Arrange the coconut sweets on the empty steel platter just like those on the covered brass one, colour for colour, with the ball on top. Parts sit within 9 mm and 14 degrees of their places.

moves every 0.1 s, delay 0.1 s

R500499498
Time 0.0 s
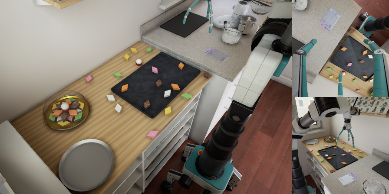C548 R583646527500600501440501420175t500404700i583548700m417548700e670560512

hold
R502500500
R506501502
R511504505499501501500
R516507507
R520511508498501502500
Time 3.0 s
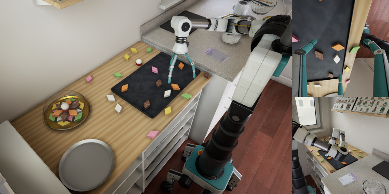C548 R547700469500597477547480414175t500404700i583548700m417548700e622647521

R474493464513476504500
R478493470512478503500e451483491
R482493475511482503500
R486494480510485502500e466483493
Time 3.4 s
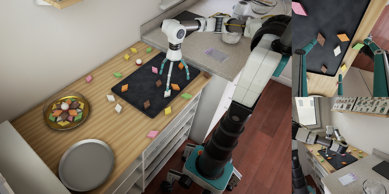C548 R538698459501600491568493427175t500404700i583548700m417548700e604643518

R490495485508488502500
R493496490506491501500
R496497493
hold
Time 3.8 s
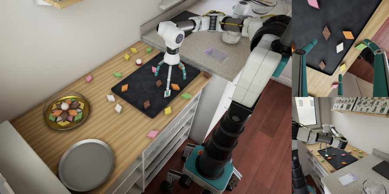C548 R535697455499600499577500436175t500404700i583548700m417548700e597639516

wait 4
R500499498
R500498497
hold
hold
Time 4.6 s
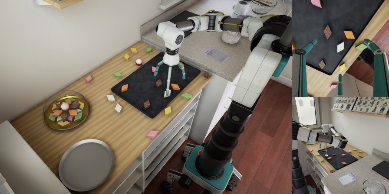C548 R534696455499600500578501437175t500404700i583548700m417548700e596639516

hold
hold
R501501500t500505500i496498500m504498500
R501502500t500508500i493496500m507496500
R501505501t500512500i490494500m510494500
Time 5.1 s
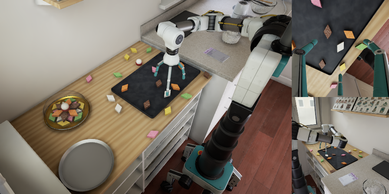C548 R534697455499600500578501437169t500409700i579545700m421545700e597639516

R500508500t500511500i490494500m510494500
R500511499t500511500i490495500m510495500
R500513498t500511500i491495500m509495500
R501515498t500511500i491495500m509495500
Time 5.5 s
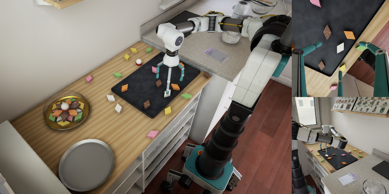C548 R534700455499600500578501437138t500425700i565538700m435538700e597641516

R501515498t500511500i491494500m509494500
R501515498t500511500i491494500m509494500
R500515498t500511500i490494500m510494500
R500515498t500511500i490495500m510495500
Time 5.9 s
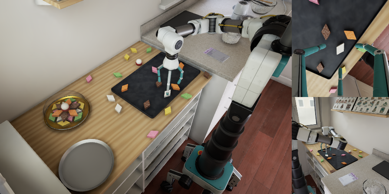C548 R535705455499600500578500437108t500440700i553530700m447530700e598643515

R500515499t500511500i490495500m510495500
R500515499t500512500i490494500m510494500
R500515499t500512500i490494500m510494500
R500515499t500512500i490494500m510494500
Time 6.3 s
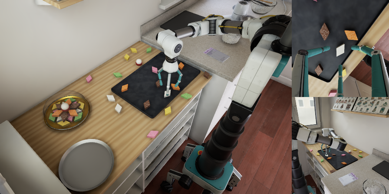C548 R535710455500600500578500437077t500456700i540523700m460523700e599645515

R500514499t500505500i491495500m509495500
R500513499t500504500i495497500m505497500
R501512498t500504499i497498499m503498499
R501511498t500511498i490494498m510494498
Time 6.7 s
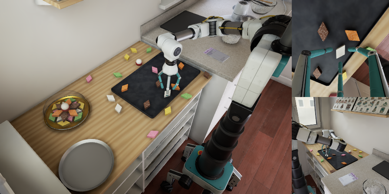C548 R534714455499600500578500437059t500464700i531518700m469518700e600647514

R501510498t500501500i499500500m501500500
R500508499t500496501
R500506499
hold
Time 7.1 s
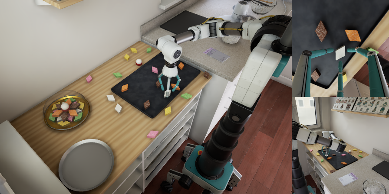C548 R535717455500600500578500437057t500465700i530518699m470518699e600648514

Ri501500500m499500500
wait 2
R500501499
R500502499
R500504500
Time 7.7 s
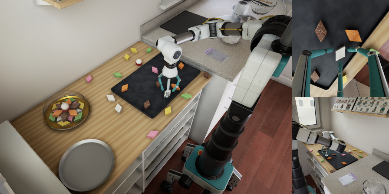C548 R535718455499600500578501437058t500464700i530518699m469518699e601649514

hold
R501502499
R501501499
hold
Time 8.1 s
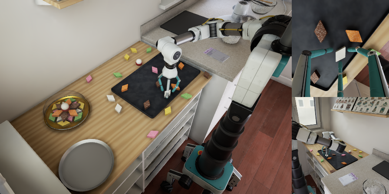C548 R535719455499600500578501437058t500464700i530518699m469518699e601649514

hold
hold
Rt500503500i498499500m502499500
Rt500505500i496498500m504498500
Rt500505500i496498500m504498500
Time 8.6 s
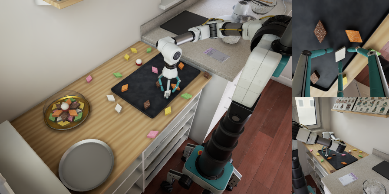C548 R535719455499600500578501437055t500466700i530517699m470517699e601649514

Rt500505500i496497500m504497500
Rt500505500i496497500m504497500
Rt500505500i496497500m504498500
Rt500505500i496498500m504498500
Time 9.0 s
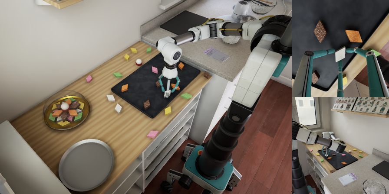C548 R535719455499600500578501437042t500473700i524513699m476514699e601649514

Rt500505500i496498500m504498500
Rt500502499i498499499m502499499
Rt500506498i493496498m507496498
Rt500507497i491494497m509494497
Rt500507498
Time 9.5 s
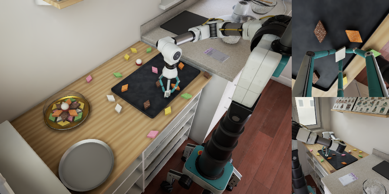C548 R535719455499600500578501437037t500476699i522513699m478513699e601649514

hold
hold
R500495498
R500491498
R500482498
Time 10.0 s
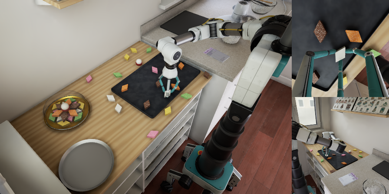C548 R535719455499600500578500437036t500476699i521512699m478513699e601649514

R500474500
R502468507
R506466515
R511470529
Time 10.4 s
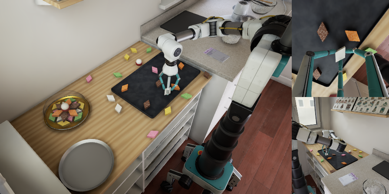C548 R535711456499600500578501437036t500476699i521512699m478513699e601645516

R514475542
R517481552
R519485557
R518486560m507493498
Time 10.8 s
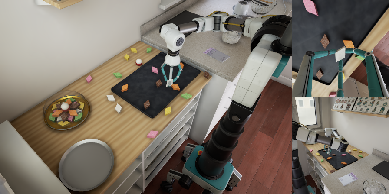C548 R539704469499600500578501437036t500476699i521512699m478513699e612639522

R518487559
R516487557
R515489552e539482512
R513490544
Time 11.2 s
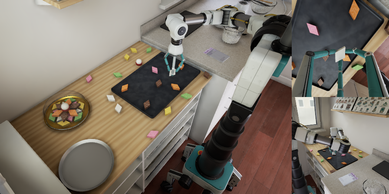C548 R544701487499600500578500437036t500476699i521512699m478513699e625634527

R511492536
R509493526
R507494520
R505495514
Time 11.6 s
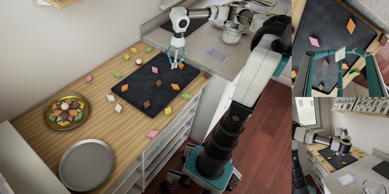C548 R548698499499600500578500437036t500476699i521512699m478513699e632631528

R503496510i494494498
R502497506
hold
hold
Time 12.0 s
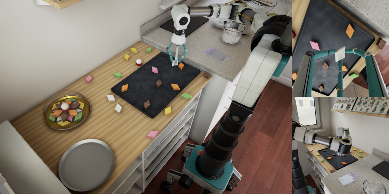C548 R549698502499600500578500437036t500476699i521512699m478513699e633630529

hold
hold
B498501504
B492503517
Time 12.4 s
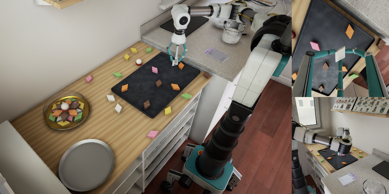C548 R549698502499600500578501437036t500476699i521512699m478513699e633630528

B484506535
B476508551
B471510561
B469511567
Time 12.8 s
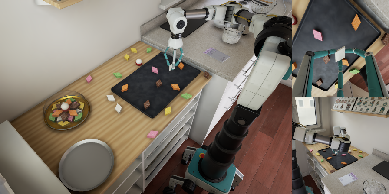C548 R540698486499600500585500448036t500476699i521512699m478513699e620630522

B470511566
B473509558
B479507545
B487504528
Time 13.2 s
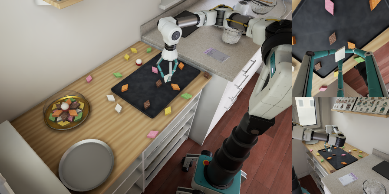C548 R532697462500600500593501463036t500476699i521512699m478513699e605630512

B495501513
B500500511
B502500521
B502501535
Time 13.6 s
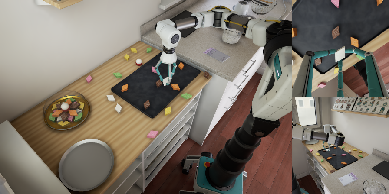C548 R529698458499600500595501467036t500476699i521512699m478513699e600630511

B503501547
B504502558
B504501567
B504501573
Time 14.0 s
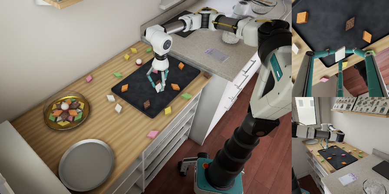C548 R516698441499600500599500483036t500476699i521512699m478513699e577630504

B504501578
B505501580
B504500579
B504500576
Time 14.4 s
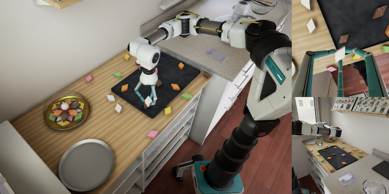C548 R502698414500600500600500505036t500476699i521512699m478513699e547630490

B504501571
B504501563
B503501553
B502501541
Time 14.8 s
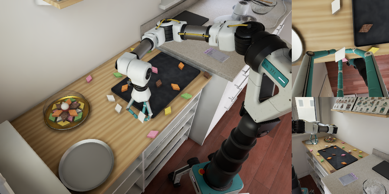C548 R495698390500600500597500524036t500476699i521512699m478513699e526630473

Rt500506499i494495498m507493497 B502500529
B501500515
B501499509
B501497516
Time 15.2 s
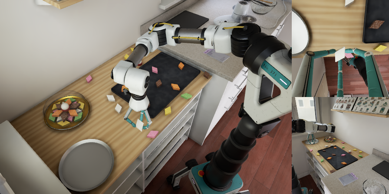C548 R494698383500600500596500529036t500475699i521511699m479512699e520630467

B503493531
B504489546
B506486558
B507484567
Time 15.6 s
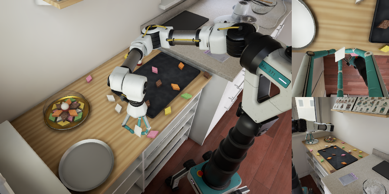C548 R491698370500600500591501541036t500475699i521511699m479512699e506630458

B508484573
B508484574
B508485572
B507486565
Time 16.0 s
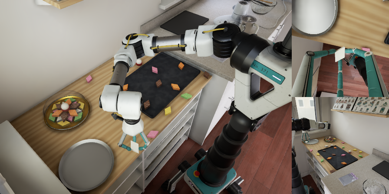C548 R489698349500600499581500559036t500475699i521511699m479512699e486630437

B506488554
B504490541
Ri495495498m506494498 B503494526
hold
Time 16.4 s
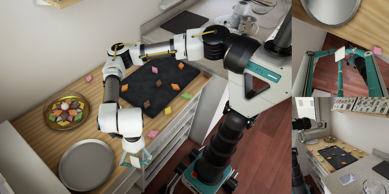C548 R490698335500600500573500568036t500475700i521511699m479512699e476630422

hold
hold
hold
hold
